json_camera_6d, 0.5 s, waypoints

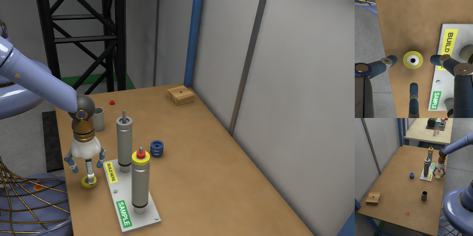R -288 174 975, -9 80 59, 99 15 -5, 69, tips 0 -43 146, 37 21 147, -37 21 147. Base. Camera 791, 9 -81 -58
{"arm": {"position": [-0.288, 0.174, 0.975], "rotation": [0.127, -0.575, 0.808, 0.988, 0.149, -0.049], "gripper": 0.069, "thumb": [0.000, -0.043, 0.146], "index": [0.037, 0.021, 0.147], "middle": [-0.037, 0.021, 0.147]}, "base": [0.000, 0.000, 0.000]}

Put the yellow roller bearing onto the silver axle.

{"arm": {"position": [-0.294, 0.208, 1.000], "rotation": [0.119, -0.571, 0.813, 0.989, 0.140, -0.047], "gripper": 0.069, "thumb": [0.000, -0.043, 0.146], "index": [0.037, 0.021, 0.147], "middle": [-0.037, 0.022, 0.147]}, "base": [0.000, 0.000, 0.000]}
